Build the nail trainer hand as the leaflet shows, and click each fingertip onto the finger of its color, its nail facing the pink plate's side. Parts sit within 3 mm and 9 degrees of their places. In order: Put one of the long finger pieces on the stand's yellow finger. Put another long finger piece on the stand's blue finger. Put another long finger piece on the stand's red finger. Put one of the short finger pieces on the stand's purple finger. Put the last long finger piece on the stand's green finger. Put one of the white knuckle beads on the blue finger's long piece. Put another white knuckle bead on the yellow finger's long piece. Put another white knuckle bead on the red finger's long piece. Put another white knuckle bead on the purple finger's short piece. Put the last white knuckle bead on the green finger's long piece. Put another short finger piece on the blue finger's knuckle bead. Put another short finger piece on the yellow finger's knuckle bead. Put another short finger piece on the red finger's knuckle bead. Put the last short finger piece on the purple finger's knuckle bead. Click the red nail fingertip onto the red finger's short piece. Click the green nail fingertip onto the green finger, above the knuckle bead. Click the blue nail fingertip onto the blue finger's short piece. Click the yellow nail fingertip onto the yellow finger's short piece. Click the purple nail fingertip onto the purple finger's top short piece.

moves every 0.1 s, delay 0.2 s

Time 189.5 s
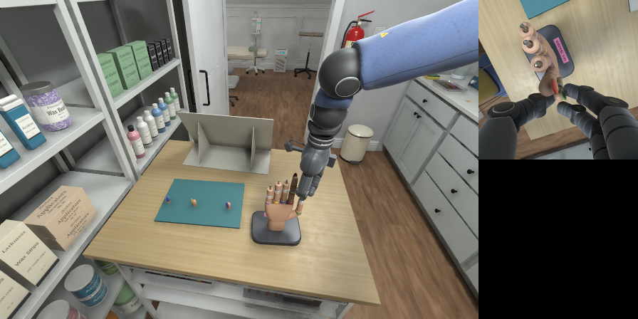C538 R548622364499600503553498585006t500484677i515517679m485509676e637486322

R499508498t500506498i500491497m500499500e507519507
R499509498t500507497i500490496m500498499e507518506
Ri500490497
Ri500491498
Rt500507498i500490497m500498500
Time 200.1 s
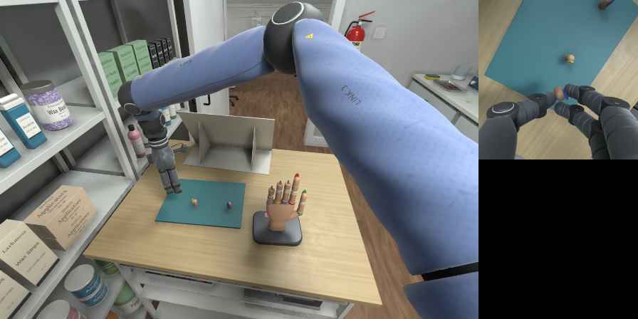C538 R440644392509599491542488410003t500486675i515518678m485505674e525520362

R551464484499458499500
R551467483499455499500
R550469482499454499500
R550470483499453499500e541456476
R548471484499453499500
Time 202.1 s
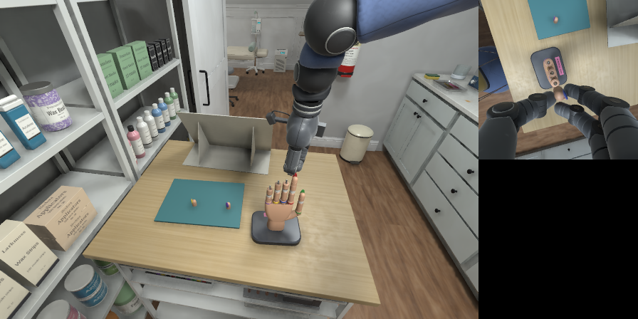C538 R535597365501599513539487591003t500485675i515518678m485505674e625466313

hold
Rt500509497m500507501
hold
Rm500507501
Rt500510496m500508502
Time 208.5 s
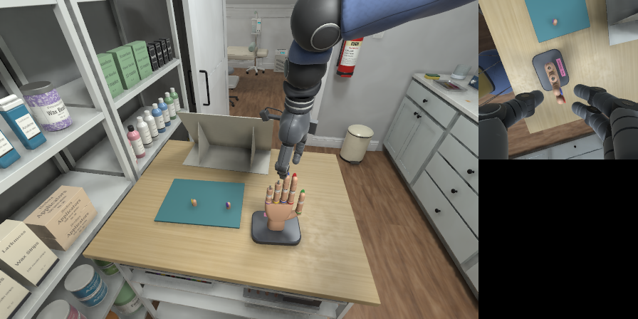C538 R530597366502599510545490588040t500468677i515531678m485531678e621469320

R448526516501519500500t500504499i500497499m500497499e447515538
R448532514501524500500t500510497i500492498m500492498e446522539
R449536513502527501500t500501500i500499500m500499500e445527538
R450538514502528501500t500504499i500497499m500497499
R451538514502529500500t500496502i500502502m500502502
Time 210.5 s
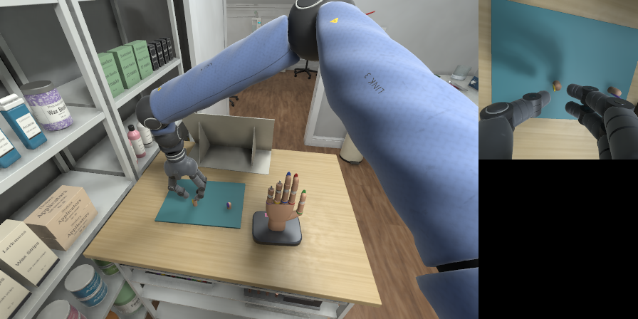C538 R454652391513599504599487497023t500476677i515522678m485522678e535513363

R500499500
hold
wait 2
R499510498500497500500
R500520498500494500500
R500521499501495500500
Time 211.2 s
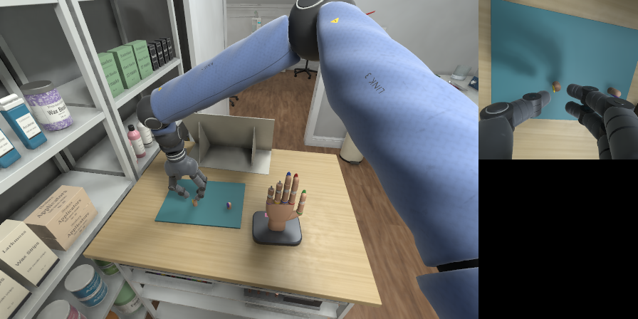C538 R454653391513599504599487498023t500476677i515522678m485522678e536513363

R500517499
R500512498
R500508499500500500500
hold
R499500499
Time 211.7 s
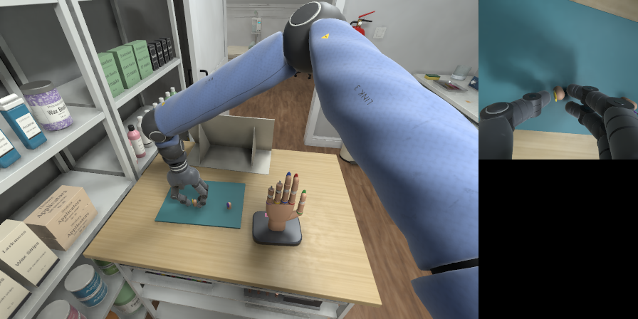C538 R455663390513599505599487503023t500476677i515522678m485522678e534520364

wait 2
Rt500505500i500495500m500495500
hold
Rt500505500i500495500m500495500
Rt500505500i500495500m500495500
Rt500502499i500498499m500498499
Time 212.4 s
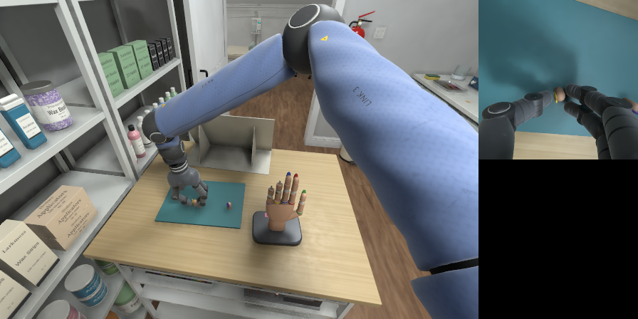C538 R455664391513599505599487504017t500480677i515519678m485519678e534520365

Rt500507497i500495498m500495498
Rt500512494i500491496m500492496
Rt500513495i500489496m500491497
R499494499t500507497i500491497m500497499
R499484499t500502500i500493498m500503502
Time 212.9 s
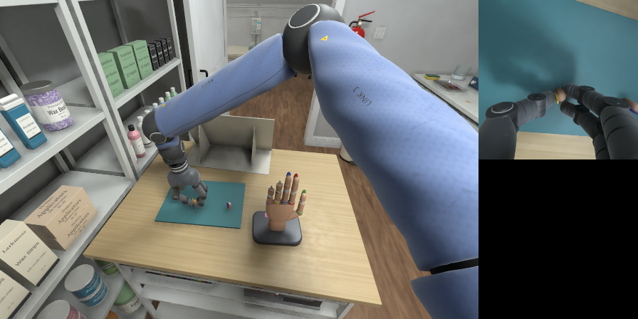C538 R455664391513599505599487503008t500485675i515517678m485512676e534520365

R503476498500501500500m500504502
R508473496500502500500
R516469492500506500500t500505498i500493498m500501500
R526463490500514500500
R535459488499525500500t500506498i500492498m500499500e539479496
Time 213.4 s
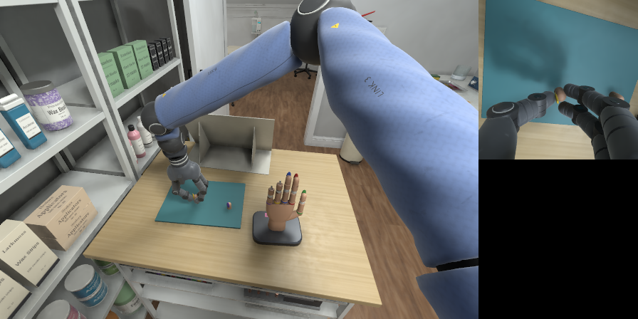C538 R457655390512599505599487502008t500484676i515517678m485511676e538514363

R540456487499535499500t500507497i500491497m500497499
R541456487499541499500t500508497i500490497
R540459487499545499500t500509497i500489496m500496499
R539464486499546499500t500510496i500488496m500496499e545484489
R536467487499545499500t500511496i500486495m500496499e542478485
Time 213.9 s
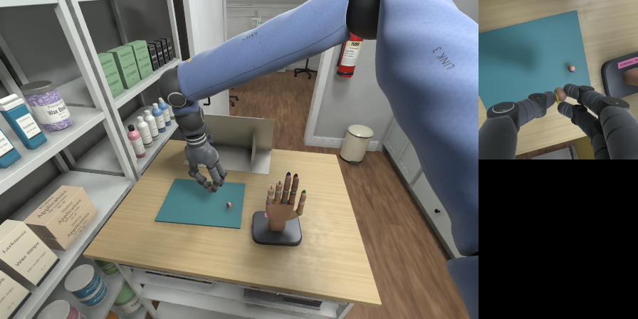C538 R475633384512599499587488452006t500485676i515517678m485510676e562503361

R535467487499544499500t500510496m500498499e543477482
R539467486499545500500t500508497i500488496m500501500e547478478
R543467485499544500500t500507497i500489496e552473471
R548468484498541500500t500506498i500490497m500502501e556479469
R548471484498535500500t500505498m500502501e559492471
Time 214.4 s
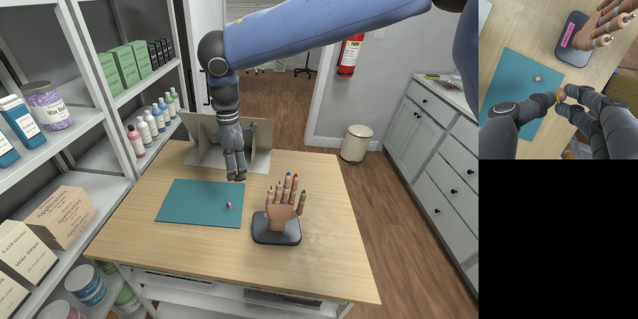C538 R497614377506599490520489403003t500486676i515517678m485506675e589491351

R546476486499527500500
R540483488499517499500i500491497m500502501
R530490490499508499500t500505498
R518495492499503499500
R507497495t500504499i500492497m500502501
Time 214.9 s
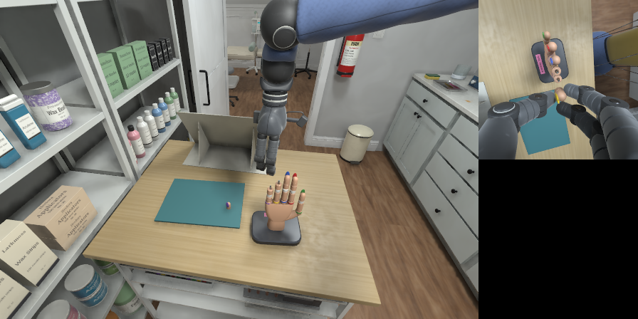C538 R521600370498599488463488408005t500485676i515517679m485508676e618485335

Rt500503499
Rt500501500i500494498m500503501
hold
R500503499
R499513499500497499500e496504506
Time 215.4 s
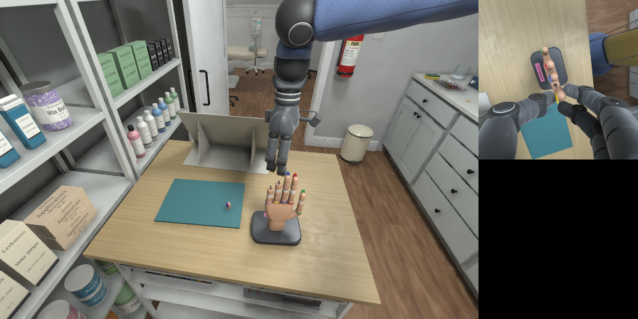C538 R527599368499599487461487409007t500484677i515517678m485510677e623486332

R499519499500495498500e494506508
R498515500e497508507
R498510499e501508505
R499507498e503506503
R500508497e503506502
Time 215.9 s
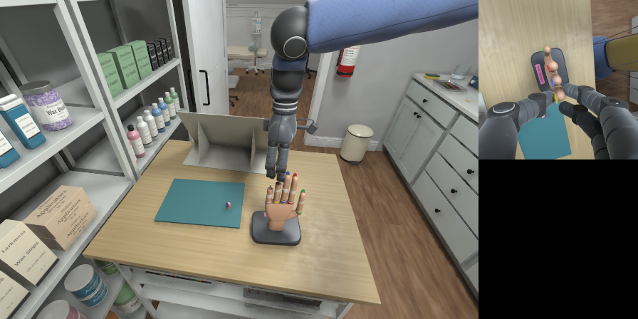C538 R527606368501599486465488407008t500484677i515517678m485512677e621488335

R500509497t500504498e503507503
R499507498e503507503
R498503499e503505502
Rt500504499i500496499m500499500e502503501
Rt500505498i500494498m500498499
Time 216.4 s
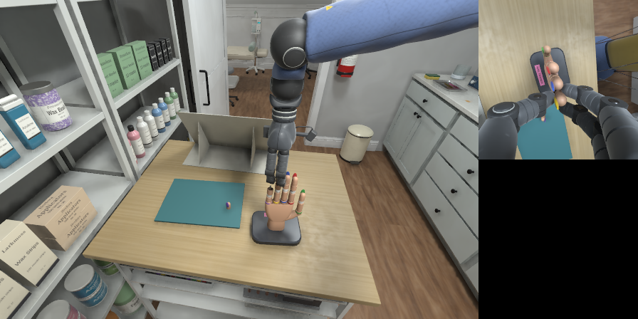C538 R527610368501599487465488407006t500485676i515515678m485512677e621490336

Rt500507498i500493498m500497499
Rm500497499
hold
R498501498t500505498i500494498
R498503498t500504498i500495498m500501500
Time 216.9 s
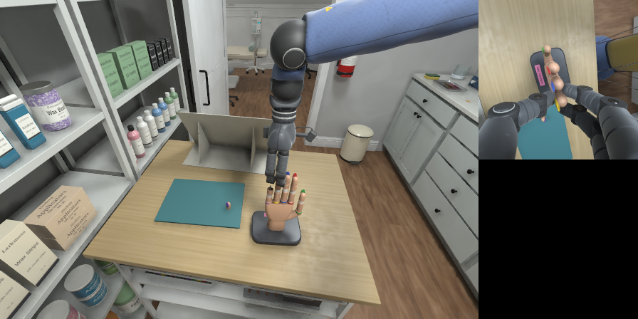C538 R527611368501599487465488407004t500486676i515514678m485509676e621490337

R497504498t500503499m500502501
Ri500496499
R498502499t500505499i500495499m500501500
Rt500506498i500494498m500499499
hold
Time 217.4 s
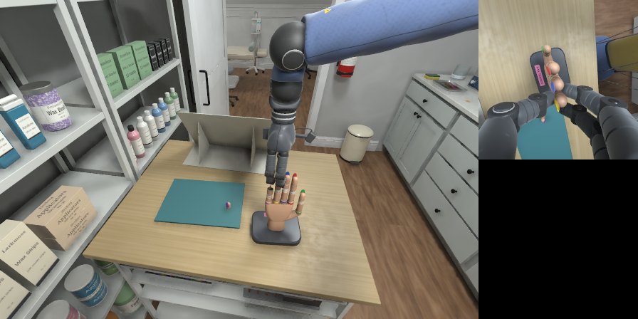C538 R527611368501599487465488407004t500485676i515514677m485510677e621491337

Rt500505498i500494498
hold
R497501498
R497504498
R498505498t500506498i500493498m500499500
Rt500507498
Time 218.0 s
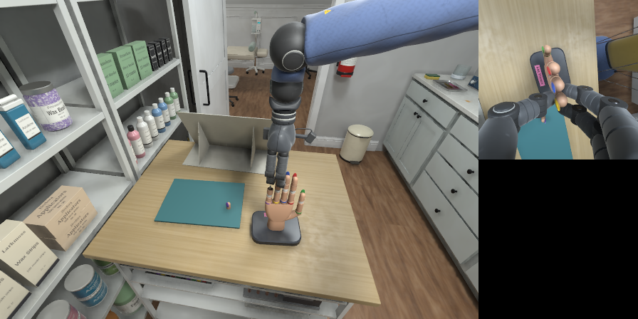C538 R527612368501599487465488407004t500486676i515514677m485509676e621491337

hold
hold
R498499499500506501500
R498498499500512501500t500505498i500494498m500501500
R498498499500514500500i500495498
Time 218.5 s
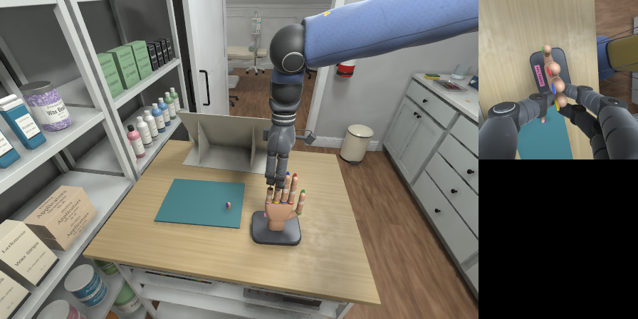C538 R527613368501599487465488407003t500486676i515514677m485509676e621491337

R498498499500513500500t500504499m500502501e507504498
R498499499500508500500t500503499
Rt500504499
Ri500496499
Rt500504499
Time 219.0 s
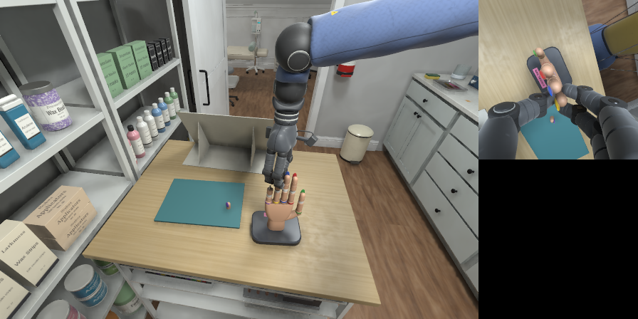C538 R527612368498599486446488417004t500485676i515514677m485510677e624493336

Rt500503499i500497499
Rt500501500i500499500
Rt500499500i500501500m500501500
Rt500498500i500502500m500502500
Rt500496500i500504500m500504500
R498499499501500500500t500496500i500505500m500505500
Rt500493500i500508500m500509501
R499498499m500508501
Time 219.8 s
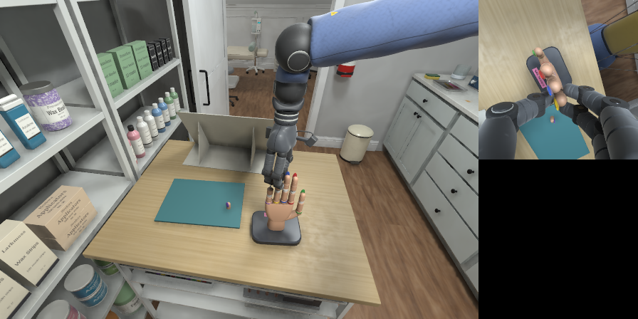C538 R527612368498599487446488417011t500482677i515517678m485513677e624493336

Ri500502500m500506501
hold
R499497499
R499489499m500501500
R498480498
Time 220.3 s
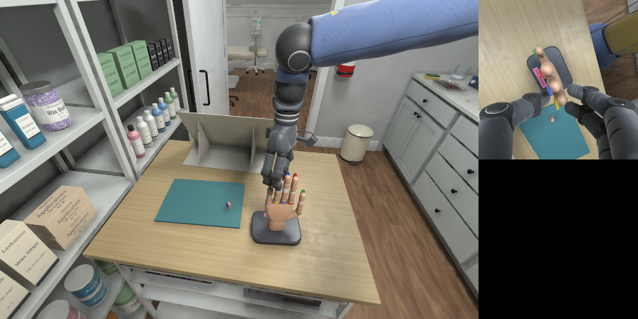C538 R527612368498599487446488417024t500476677i515523678m485521678e624493336

R498473498
R498472498e500486491
R494482501
R489495504
R481510510500499500500
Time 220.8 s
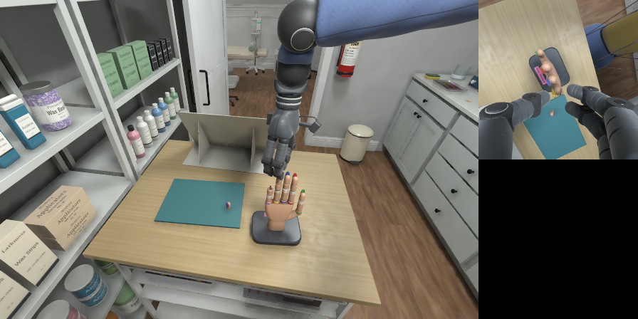C538 R527601368498599488446488417024t500476677i515522678m485522678e625488333

R475522514500498501500
R470533517501495502500
R468541519502493503500e474523527
R466545519502492503500e471526528
R465547518502492504500e472531527
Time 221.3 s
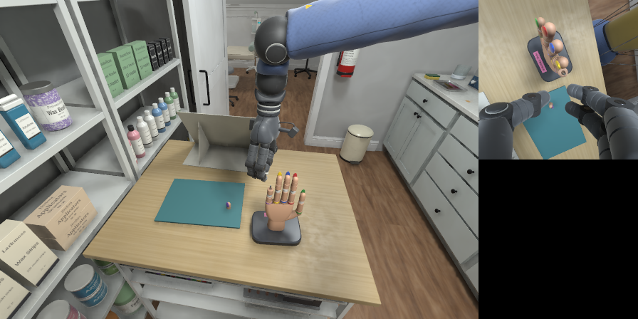C538 R514612375497599487451487414024t500476677i515522678m485522678e614492342

R465549517502492504500e473534526
R468549515503493504500e474533523
R472547513503494503500
R477541510502496502500
R483531507
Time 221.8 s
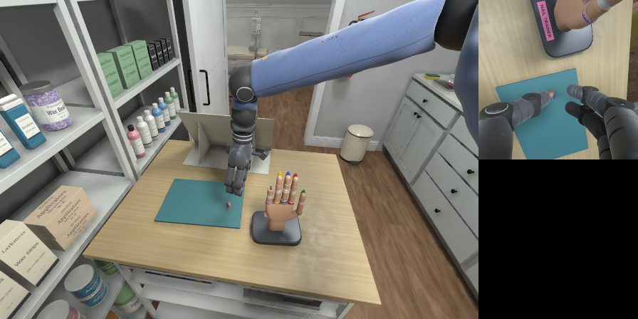C538 R497639385493599488465487407024t500476677i515522678m485522678e596507356

R489520504501499501500
R495509502
hold
hold
hold
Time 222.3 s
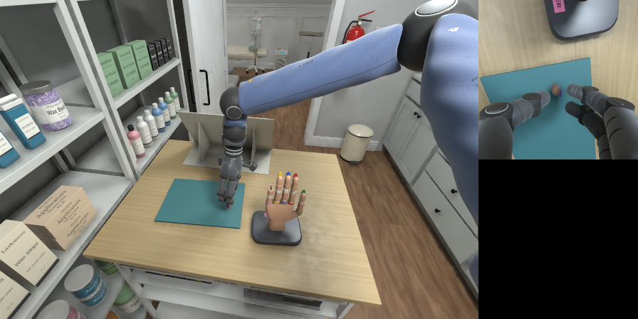C538 R490652389492599489468487406024t500476677i515522678m485522678e588518362

hold
hold
R500510499501498500500
R500520499501495500500
R500521499
R499517499e496512504
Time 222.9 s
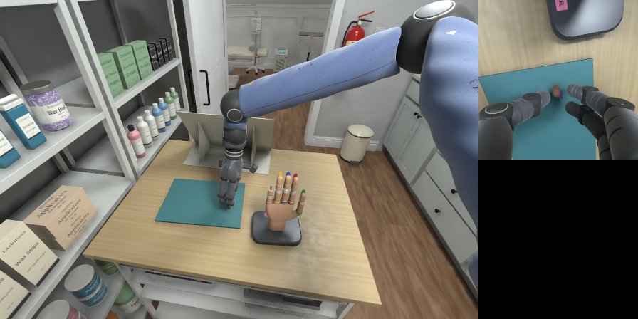C538 R491656389492599489471487405024t500476677i515522678m485522678e588519362

R500513498e497509503
R500507499e499507502
R500502499e501505501
Re502502500
hold
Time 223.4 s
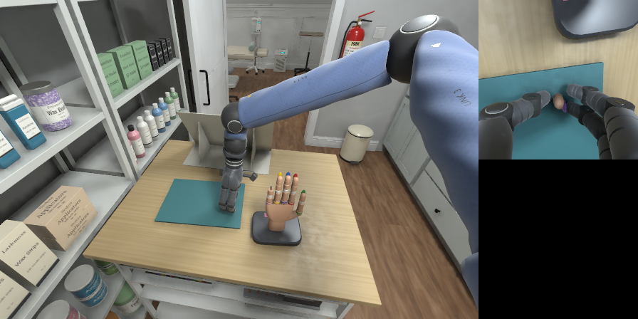C538 R491664389493599489472488405024t500476677i515522678m485522678e587525364

R499499500500500500500
Rt500505500i500497500m500496500
Rt500506500i500496500m500495500
Ri500496500
Rt500506500i500496500m500495500
